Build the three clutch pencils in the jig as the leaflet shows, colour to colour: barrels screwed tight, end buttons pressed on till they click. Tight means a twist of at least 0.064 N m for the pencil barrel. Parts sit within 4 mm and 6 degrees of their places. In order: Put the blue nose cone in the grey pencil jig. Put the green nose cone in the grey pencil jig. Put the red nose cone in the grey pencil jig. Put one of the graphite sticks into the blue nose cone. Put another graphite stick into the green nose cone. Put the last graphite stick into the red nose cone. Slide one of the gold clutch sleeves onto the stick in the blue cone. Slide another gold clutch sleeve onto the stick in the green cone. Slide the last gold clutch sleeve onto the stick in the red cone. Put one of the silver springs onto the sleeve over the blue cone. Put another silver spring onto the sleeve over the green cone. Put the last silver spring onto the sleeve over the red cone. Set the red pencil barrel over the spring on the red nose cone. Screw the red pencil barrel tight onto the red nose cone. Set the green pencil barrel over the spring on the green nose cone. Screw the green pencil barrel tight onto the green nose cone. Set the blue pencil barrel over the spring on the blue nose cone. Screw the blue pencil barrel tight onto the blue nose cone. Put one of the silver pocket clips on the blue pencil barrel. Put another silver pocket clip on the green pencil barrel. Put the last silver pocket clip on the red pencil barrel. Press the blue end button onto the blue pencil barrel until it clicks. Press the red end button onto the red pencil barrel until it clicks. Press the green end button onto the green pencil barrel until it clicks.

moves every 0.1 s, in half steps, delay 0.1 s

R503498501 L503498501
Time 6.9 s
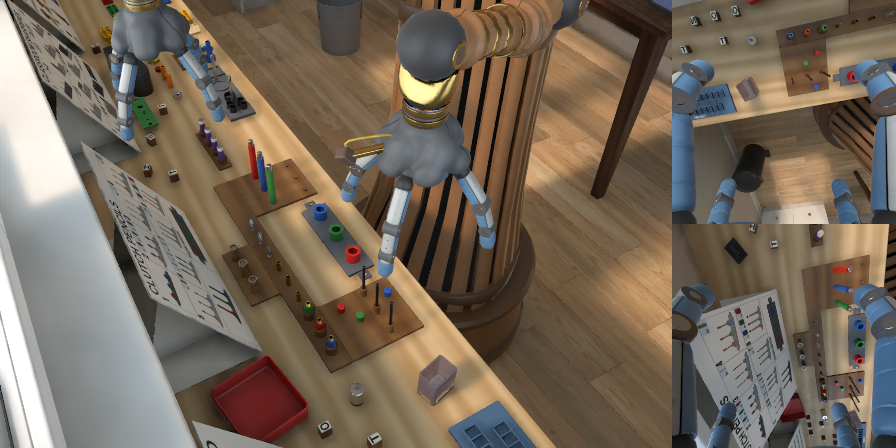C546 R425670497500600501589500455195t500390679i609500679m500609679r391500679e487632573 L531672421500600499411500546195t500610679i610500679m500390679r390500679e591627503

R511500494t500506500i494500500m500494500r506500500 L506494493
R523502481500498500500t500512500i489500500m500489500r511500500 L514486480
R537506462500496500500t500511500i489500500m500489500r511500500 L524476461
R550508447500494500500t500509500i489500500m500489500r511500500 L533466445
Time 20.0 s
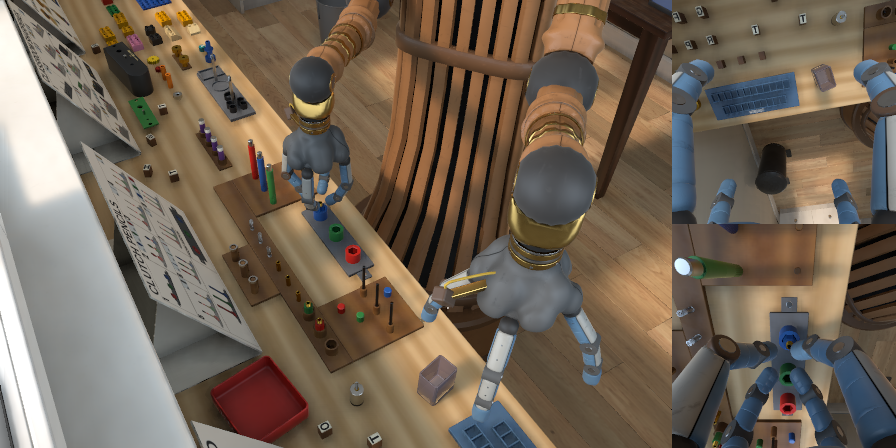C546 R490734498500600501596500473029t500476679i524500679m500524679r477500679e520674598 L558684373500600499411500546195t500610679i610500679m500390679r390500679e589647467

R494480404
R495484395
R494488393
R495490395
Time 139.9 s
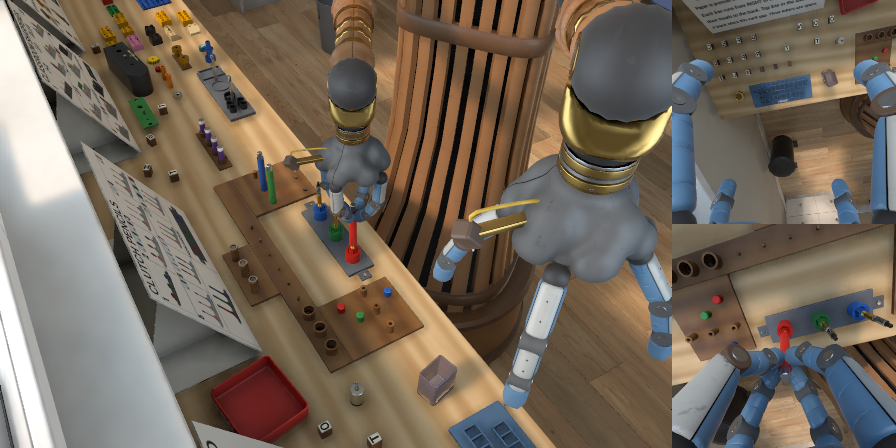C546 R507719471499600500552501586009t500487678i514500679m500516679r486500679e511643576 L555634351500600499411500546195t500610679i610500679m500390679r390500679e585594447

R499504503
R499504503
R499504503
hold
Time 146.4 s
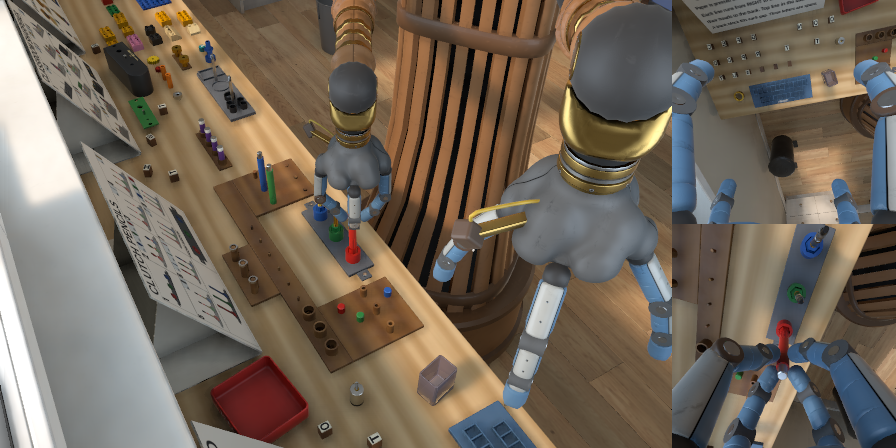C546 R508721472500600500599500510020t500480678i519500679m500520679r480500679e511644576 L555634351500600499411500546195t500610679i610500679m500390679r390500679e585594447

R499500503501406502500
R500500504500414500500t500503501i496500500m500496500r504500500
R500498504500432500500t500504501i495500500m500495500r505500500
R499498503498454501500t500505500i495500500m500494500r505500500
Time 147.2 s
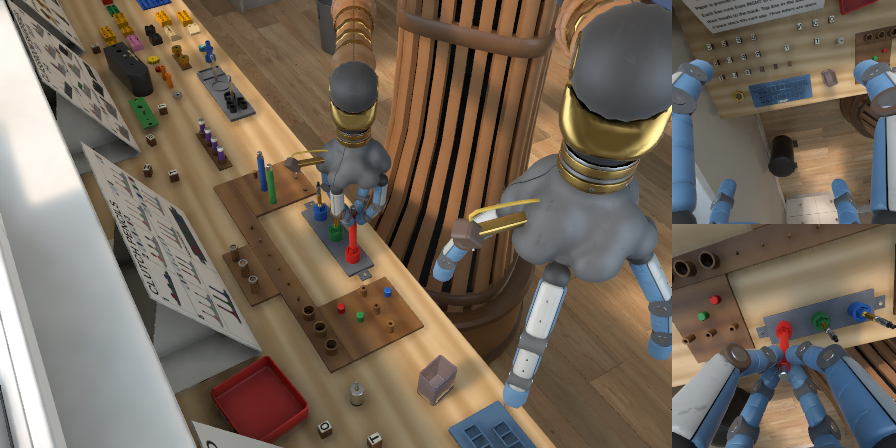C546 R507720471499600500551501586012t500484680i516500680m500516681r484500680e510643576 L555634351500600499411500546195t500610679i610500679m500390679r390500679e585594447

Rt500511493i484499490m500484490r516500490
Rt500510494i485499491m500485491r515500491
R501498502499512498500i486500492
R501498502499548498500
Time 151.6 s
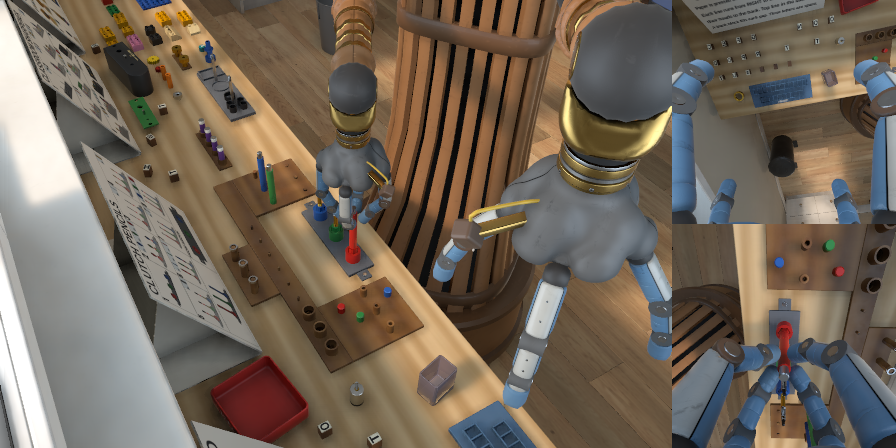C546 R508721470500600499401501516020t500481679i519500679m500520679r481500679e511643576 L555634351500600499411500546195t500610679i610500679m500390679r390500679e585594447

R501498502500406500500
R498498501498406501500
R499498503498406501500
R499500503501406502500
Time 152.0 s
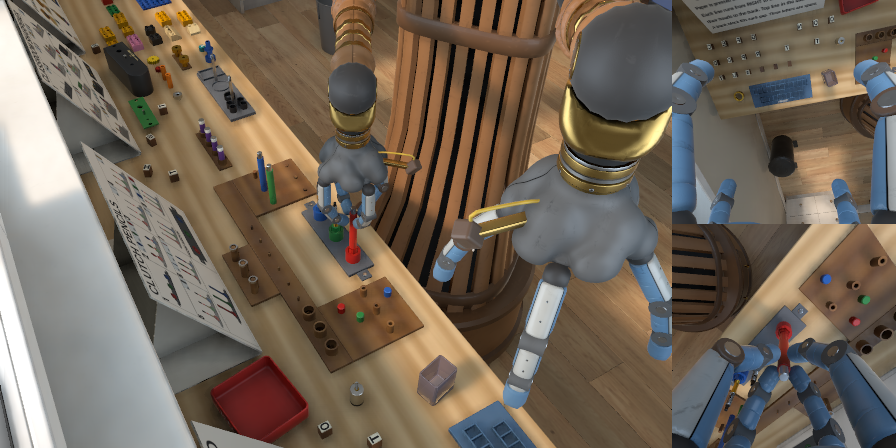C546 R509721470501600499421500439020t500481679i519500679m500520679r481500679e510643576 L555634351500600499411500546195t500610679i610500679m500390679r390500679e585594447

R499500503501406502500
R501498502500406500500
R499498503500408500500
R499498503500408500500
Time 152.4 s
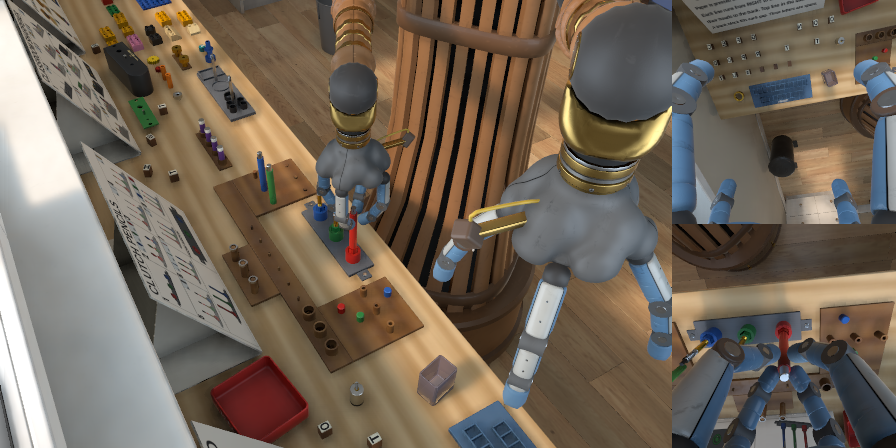C546 R509721470501600499472500404020t500481679i519500679m500520679r481500679e510643576 L555634351500600499411500546195t500610679i610500679m500390679r390500679e585594447

R500500504500406500500
R499500503501406502500
R501498502499406503500
R501496502498406501500
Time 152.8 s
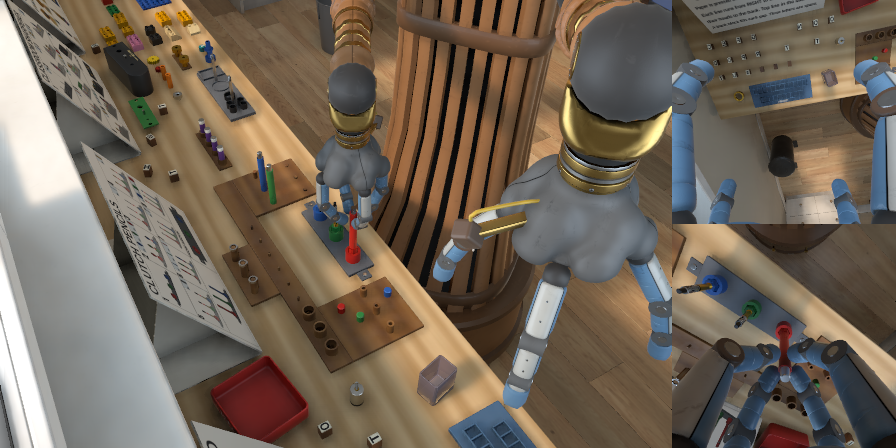C546 R509721471501600500543500410020t500481679i519500679m500520679r481500679e510643576 L555634351500600499411500546195t500610679i610500679m500390679r390500679e585594447

R499498503500406500500
R499498503500406500500
R499498503500406500500
R499498503501406502500
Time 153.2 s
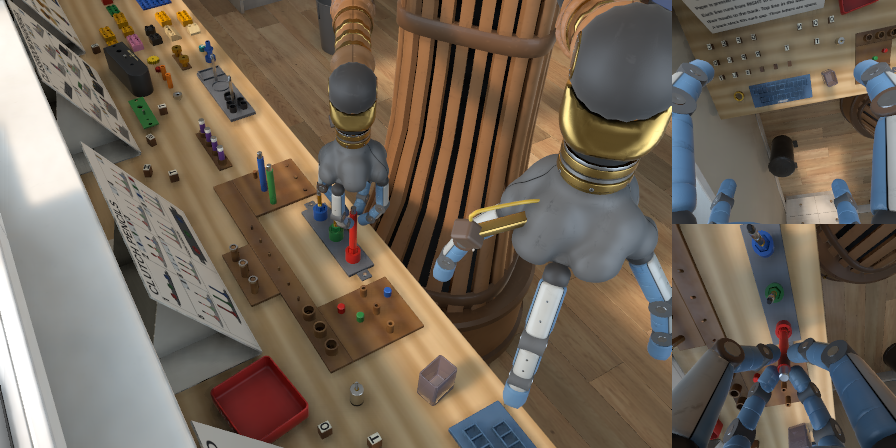C546 R508721472500600500592500461020t500481679i519500679m500520679r481500679e510643576 L555634351500600499411500546195t500610679i610500679m500390679r390500679e585594447

R499500503499406503500
R499500503498406501500
R501498502500406500500
R501498502500406500500
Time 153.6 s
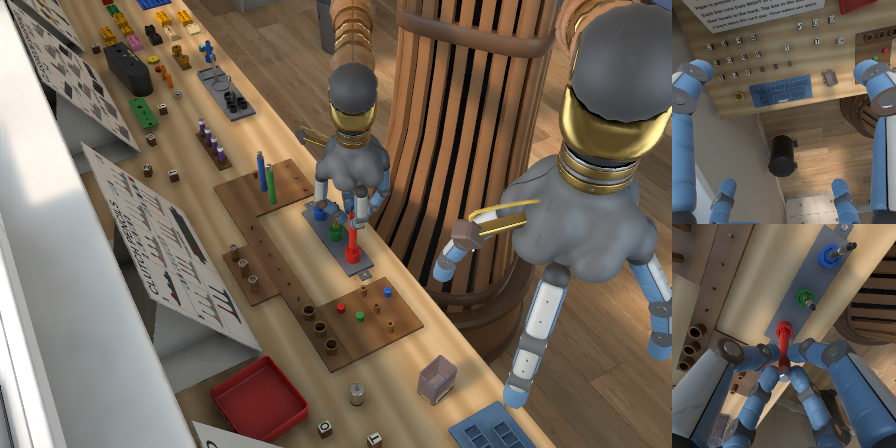C546 R507721472499600500595501532020t500481679i519500679m500520679r481500679e510643576 L555634351500600499411500546195t500610679i610500679m500390679r390500679e585594447

R499498503500416500500t500505500i495500500m500495500r504500500
R499498503500436500500
R499498503498460501500i494500500r505500500
R500500504498482501500t500503500i494500499r505500500
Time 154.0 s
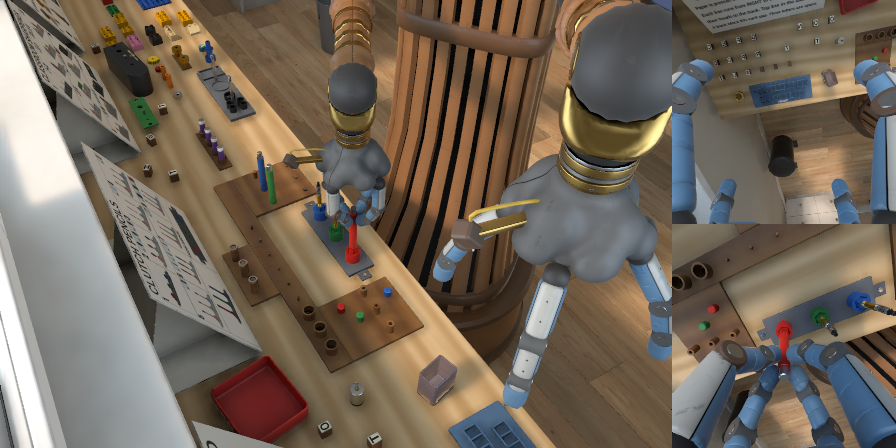C546 R507721471499600500558500581014t500484679i517500679m500517679r483500679e510643576 L555634351500600499411500546195t500610679i610500679m500390679r390500679e585594447

Rt500502499i495500498m500496498r504500498
Rt500506497i490500494m500490495r509500495
R499500503t500509494i485500490m500485491r514500491
Rt500510494m500485491r515500491
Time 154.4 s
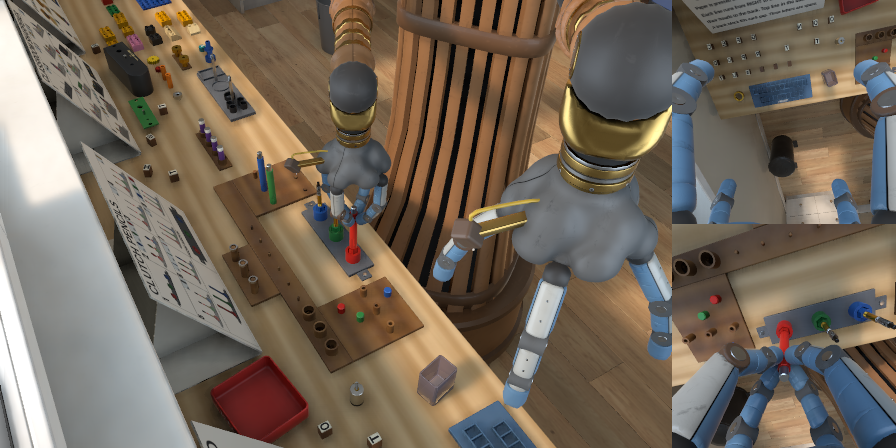C546 R507721471499600499551501586011t500485679i515500680m500516679r484500679e510643576 L555634351500600499411500546195t500610679i610500679m500390679r390500679e585594447

hold
Rt500509495
R499496503
hold
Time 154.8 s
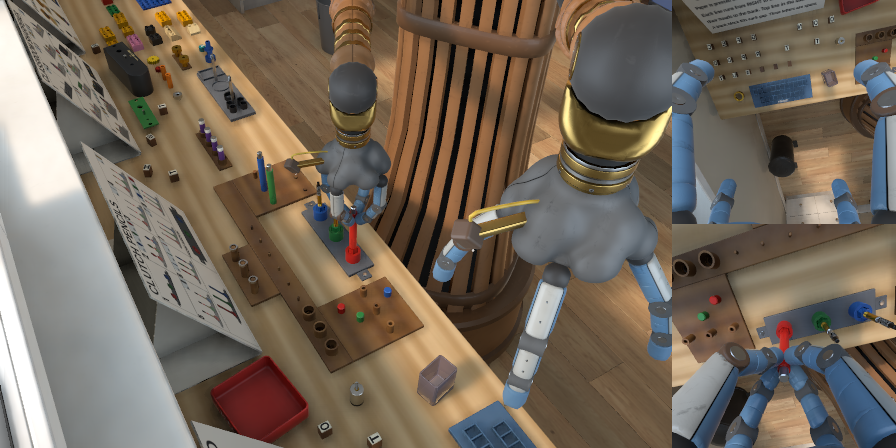C546 R507721471499600499552501586010t500486678i514500679m500515678r485500678e510643576 L555634351500600499411500546195t500610679i610500679m500390679r390500679e585594447

hold
hold
R499500503500540500500
R499500503500580500500
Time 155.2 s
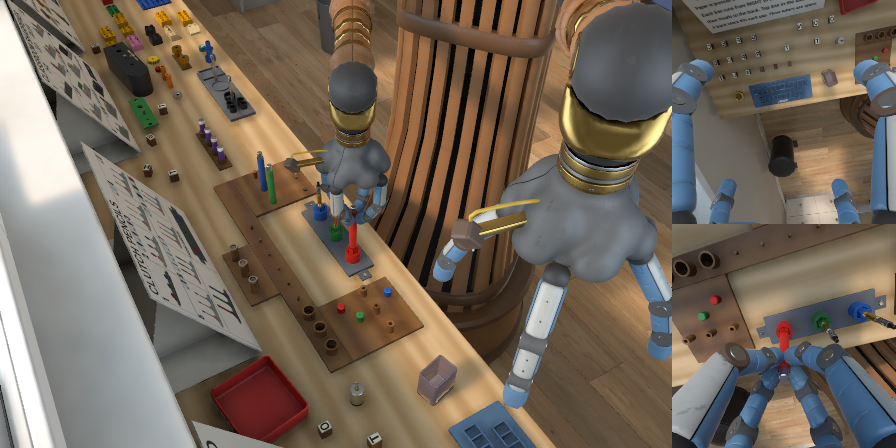C546 R507721471499600499555501583010t500486678i514500679m501515678r485500678e510643576 L555634351500600499411500546195t500610679i610500679m500390679r390500679e585594447

R499498503500594500500
R499498503499594498500
R499498503499594498500
R499498503500594500500
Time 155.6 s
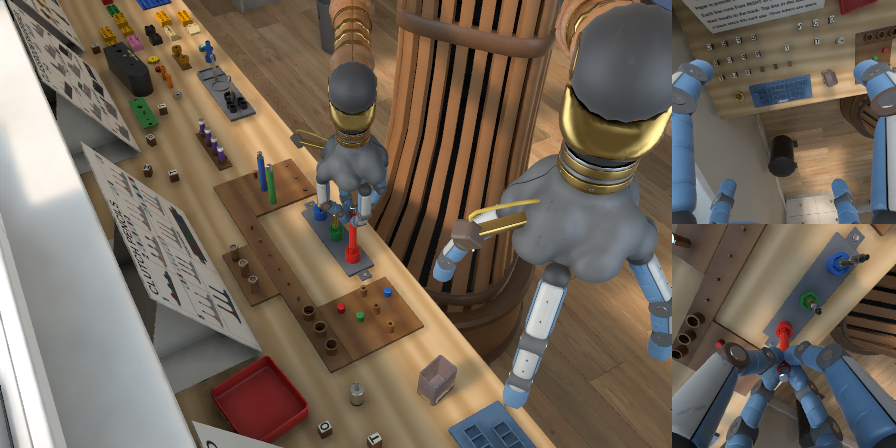C546 R507721472499600500596501527010t500486678i514499679m501515678r485500678e509643576 L555634351500600499411500546195t500610679i610500679m500390679r390500679e585594447

R499498503500594500500
R499498503499594498500i485502492m498487493
R499498503499594498500
R501500502502594499500
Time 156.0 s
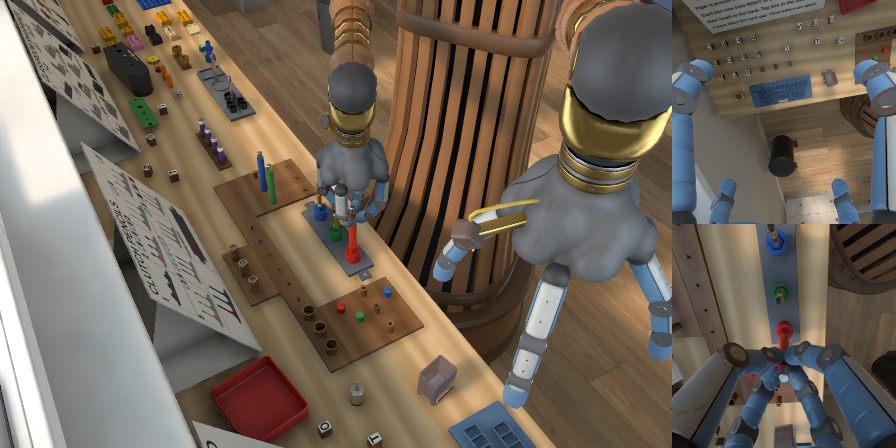C546 R508721472500600500586500448010t500486678i514499679m501515678r485501678e509643576 L555634351500600499411500546195t500610679i610500679m500390679r390500679e585594447

R501500502502594499500
R499498503499594498500
R499498503497594499500
R498498501500594500500
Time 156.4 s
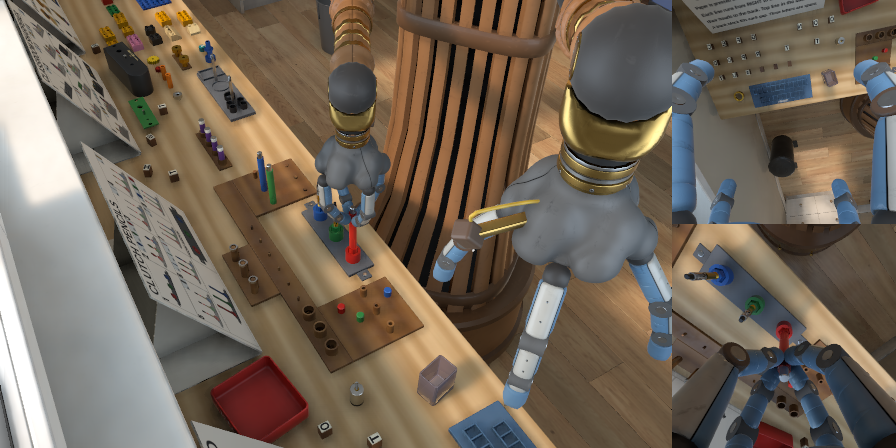C546 R509721471501600500538500408010t500486678i514499679m501515678r485501678e510643576 L555634351500600499411500546195t500610679i610500679m500390679r390500679e585594447

R501498502500594500500
R501498502499594498500r514498492
R499498503499594498500
R499498503500594500500
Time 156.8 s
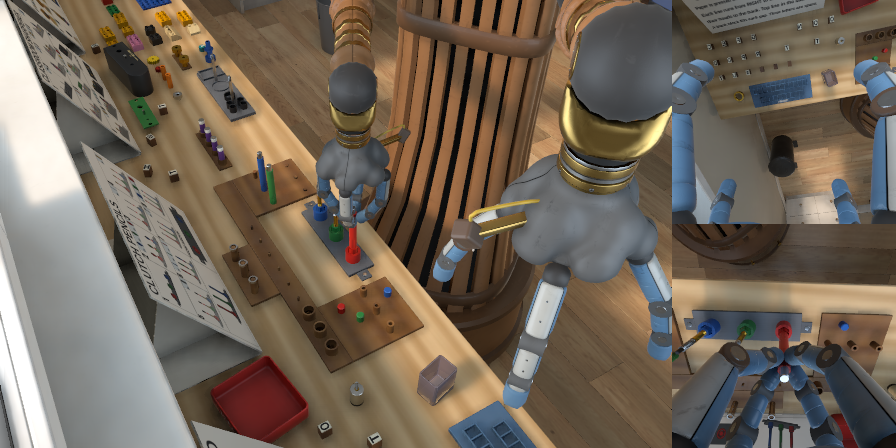C546 R509721470501600499467500406010t500486678i514499679m501515678r485500678e510643576 L555634351500600499411500546195t500610679i610500679m500390679r390500679e585594447

R499500503500594500500
R499500503499594498500
R499500503499594498500
R499498503500594500500
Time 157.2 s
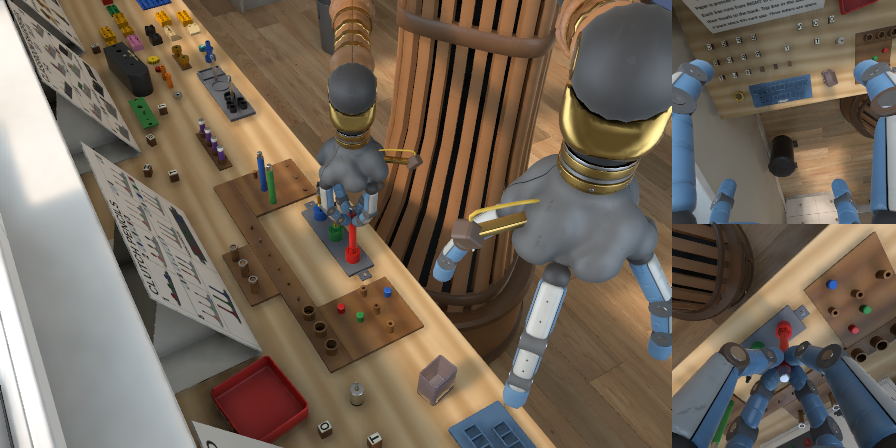C546 R508721470501600499413500451010t500486678i514500679m501515678r485500678e510643576 L555634351500600499411500546195t500610679i610500679m500390679r390500679e585594447

R499498503500594500500
R499498503498594501500
R499498503498594501500
R501498502499594498500
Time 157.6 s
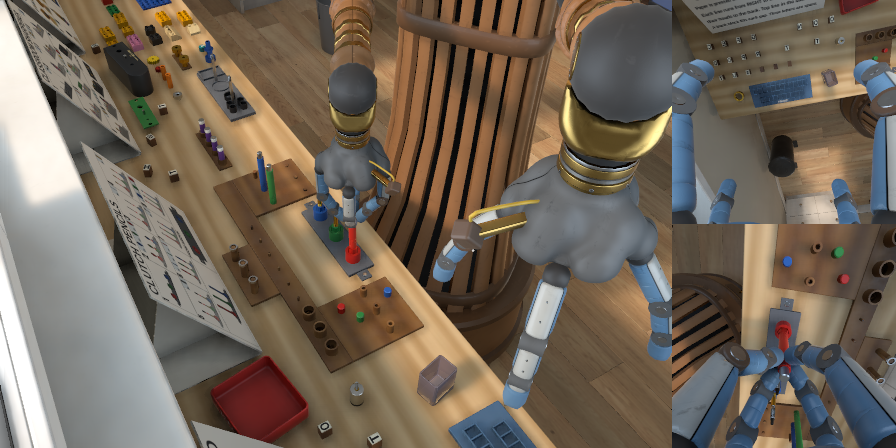C546 R507721469500600498402500522010t500486678i514500679m501515678r485500678e510643576 L555634351500600499411500546195t500610679i610500679m500390679r390500679e585594447

R501498502499594498500
R499498503500594500500t500505497i492501495m499492496r508499495
R500498504500594500500t500501500i499500500m500499500r501500500
R500498504500588500500t500499500i501500500m500501500r499500500
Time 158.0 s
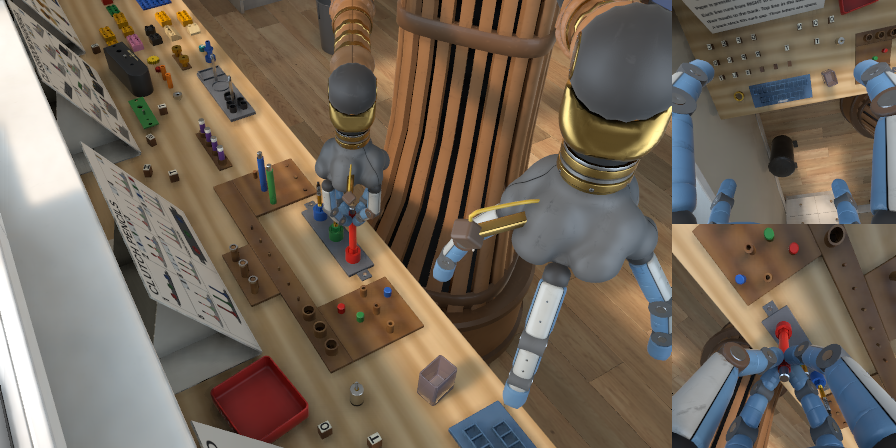C546 R507721470499600499449501586011t500485678i515499679m501516679r485500679e510643576 L555634351500600499411500546195t500610679i610500679m500390679r390500679e585594447

R499500503500570500500t500498500i501500500m500502500r499500500
R501500502500540500500t500498499i502500499m500502499r498500499
R501498502498480501500t500497499i503500499m500503499r497500499
R501498502498428501500t500498500
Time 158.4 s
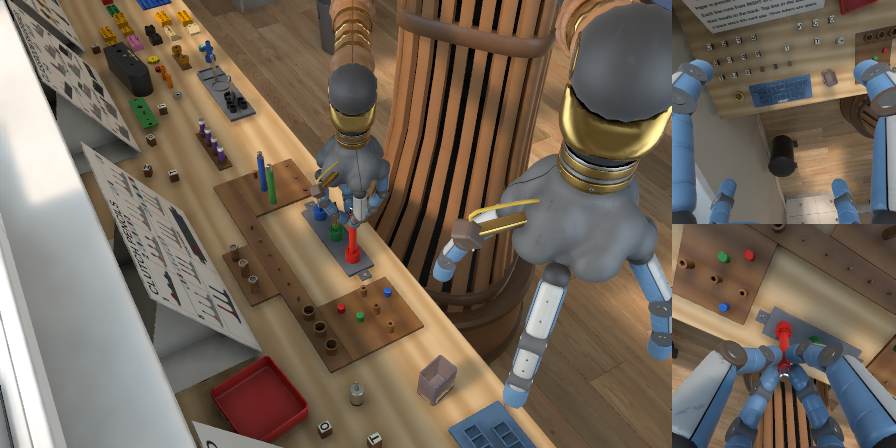C546 R507721470499600499471501596016t500483678i517499679m501518678r483500678e510643576 L555634351500600499411500546195t500610679i610500679m500390679r390500679e585594447

R499498503500408500500i503501500m499501500r498500500
R499500503500406500500t500499501r499500501
R499500503500406500500m499500501
R499498503500406500500
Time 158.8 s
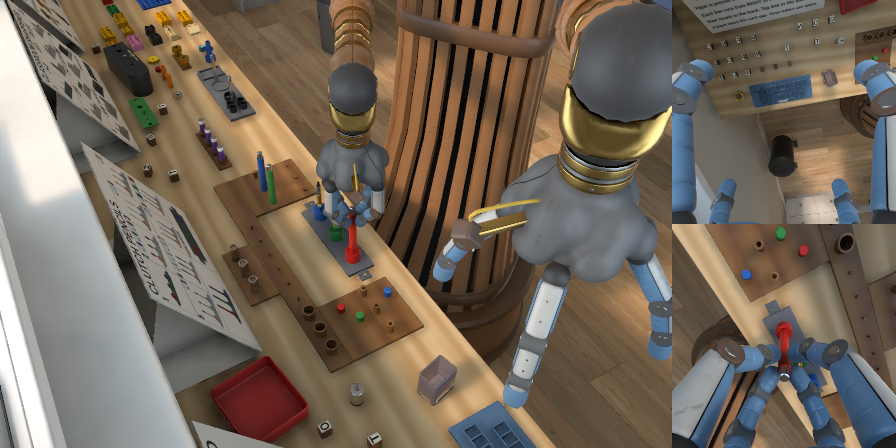C546 R507721470500600498415501553019t500481679i520500679m500519678r480500679e509643576 L555634351500600499411500546195t500610679i610500679m500390679r390500679e585594447

R499498503500406500500
R499498503500406500500
R499498503500406500500
R501498502500406500500t500499500
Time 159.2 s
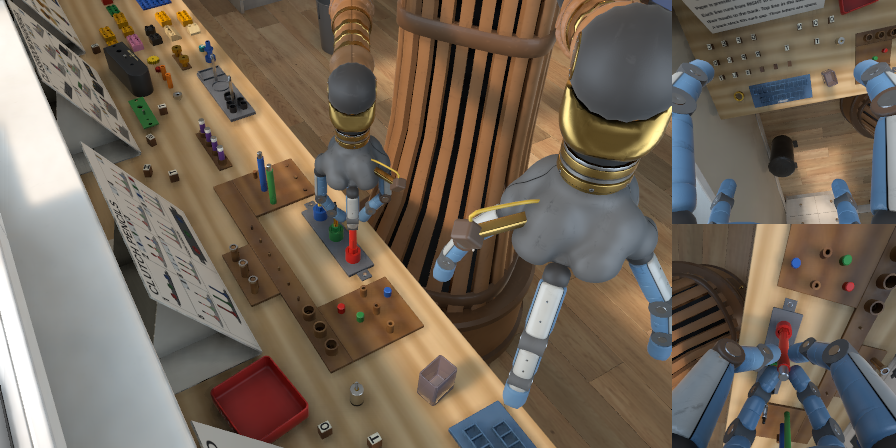C546 R508721470501600499401501484019t500481679i520500679m500519679r480500679e509643576 L555634351500600499411500546195t500610679i610500679m500390679r390500679e585594447

R501500502498406501500
R499500503498406501500
R499498503501406502500
R499498503501406502500e509498490
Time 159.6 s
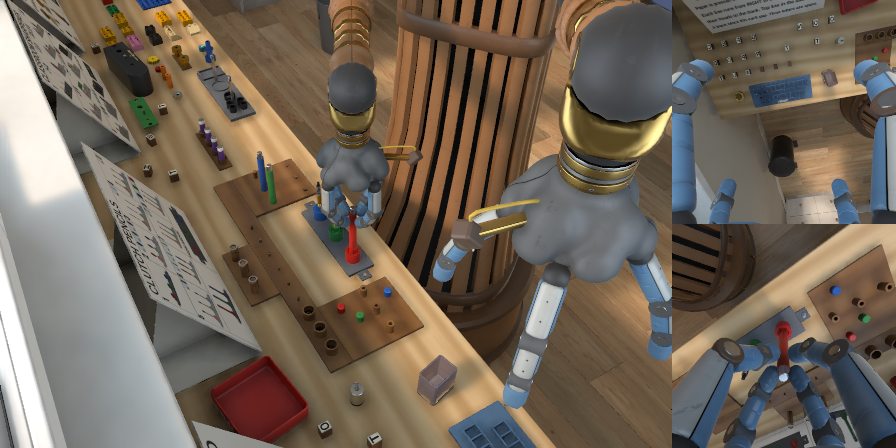C546 R509721470501600499430500428020t500480679i520500679m500519679r480500679e509643576 L555634351500600499411500546195t500610679i610500679m500390679r390500679e585594447

R499498503500408500500
R501500502500394500500
R499498503501396502500
R499498503501404502500
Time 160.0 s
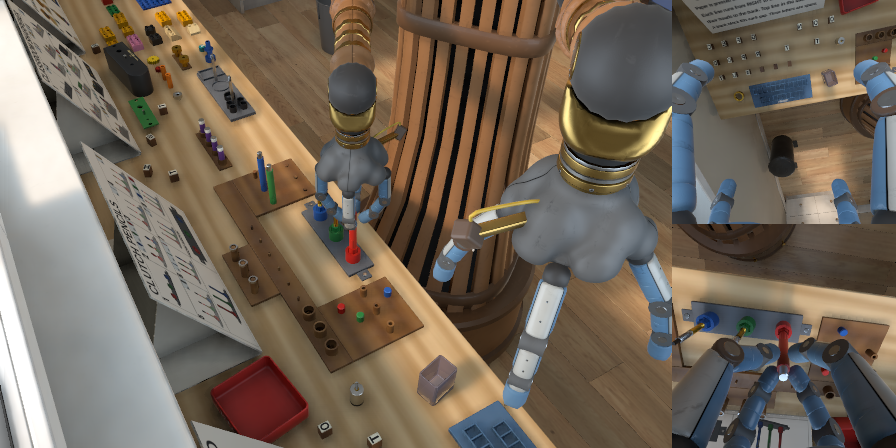C546 R509721471501600500504500400020t500480679i520500679m500519679r480500679e510643576 L555634351500600499411500546195t500610679i610500679m500390679r390500679e585593447

R499498503500406500500
R499500503500406500500
R499500503500406500500
R499498503498408501500
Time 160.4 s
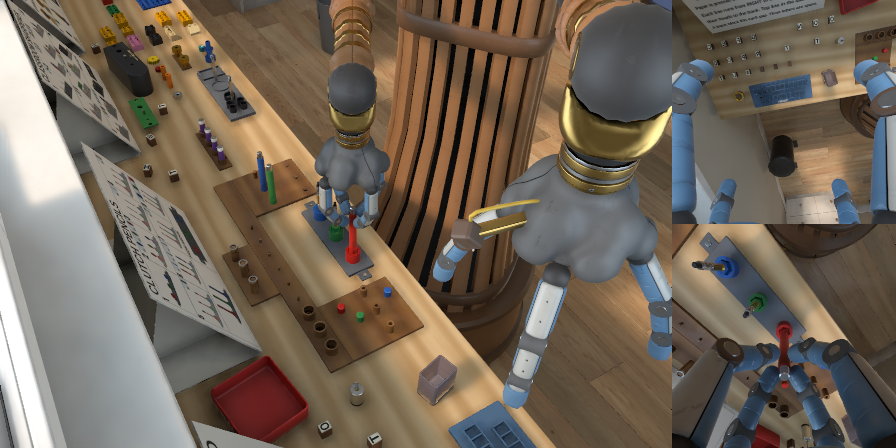C546 R509721472501600501563500422020t500480679i520500679m500519679r480500679e510643576 L555634351500600499411500546195t500610679i610500679m500390679r390500679e585593447

R501498502498408501500
R501498502501406502500
R499498503501406502500
R499500503500406500500
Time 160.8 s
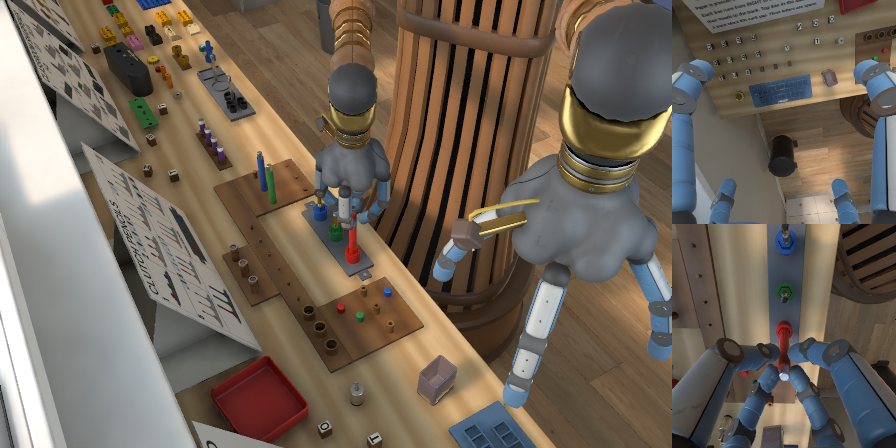C546 R508721472500600501599501483020t500480679i520500679m500519679r480500679e510643576 L555634351500600499411500546195t500610679i610500679m500390679r390500679e585593447

R499500503500406500500
R499498503498406501500
R499498503498406501500
R499498503500412500500t500504500i496500500m500496500r504500500
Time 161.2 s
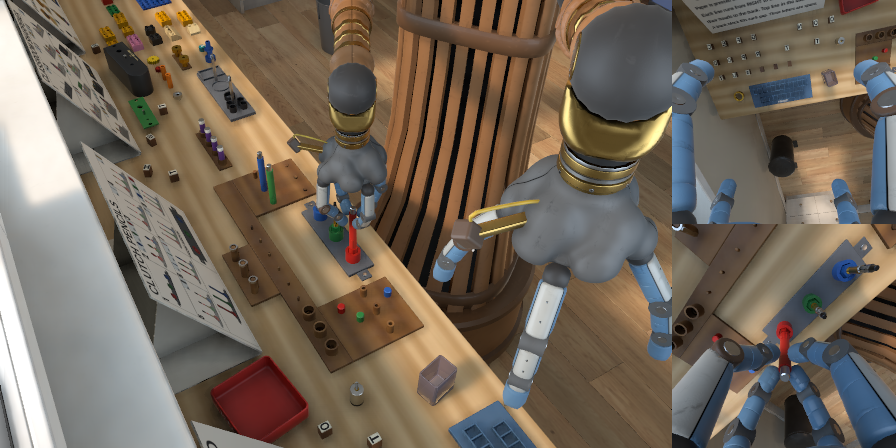C546 R507721472499600500580501561020t500480679i520500679m500519679r480500679e509643576 L555634351500600499411500546195t500610679i610500679m500390679r390500679e585593447

R499498503500432500500t500505500i495500500m500495500r505500500
R501498502500454500500t500505500m500495500r505500500
R501498502500478500500t500505500i495500500m500494500r506500500
Rt500501499i498500499m500497499r502500499
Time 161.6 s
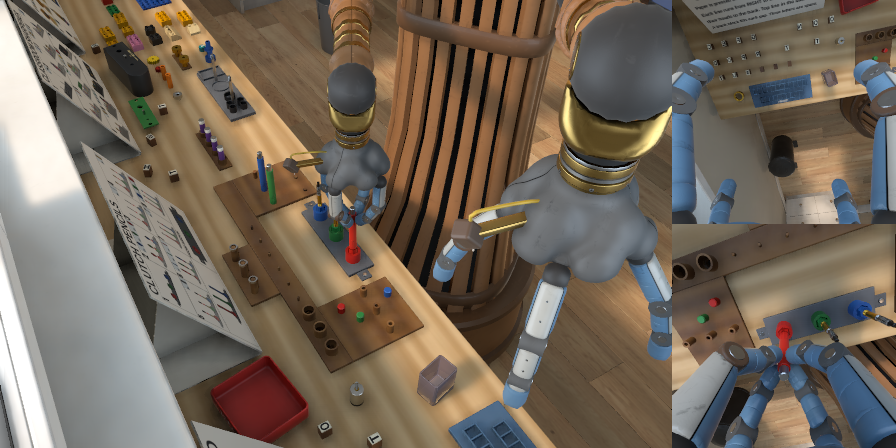C546 R507721471499600500552500586012t500484680i516500679m500516680r484500680e509643575 L555634351500600499411500546195t500610679i610500679m500390679r390500679e585593447

Rt500505497i493500496m500492495r508500495
Rt500509494i487500492m500486491r513500491
R499500503498512501500t500511494i485500491m500485490r515500491
R499498503498548501500
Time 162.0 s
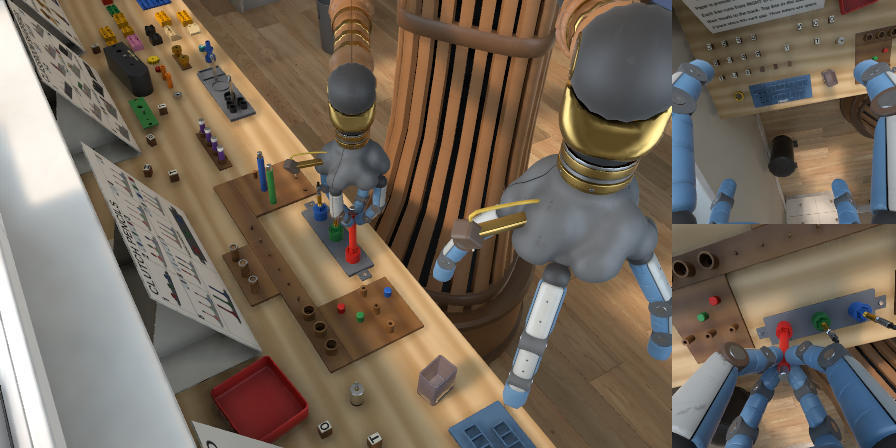C546 R507721471499600500553501585010t500485679i515500678m500514679r485500678e509643575 L555634351500600499411500546195t500610679i610500679m500390679r390500679e585593447

R499498503500580500500m500486492
R501498502500592500500
R501498502499594498500
R501498504499594498500
